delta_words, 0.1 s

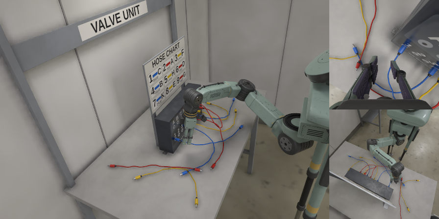R 18 811 958, -19 98 -1, -8 0 100, 34. Base. Camera 934, -6 54 84, 99 11 0

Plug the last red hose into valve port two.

R right 2 down 5 near 15 ccw 21
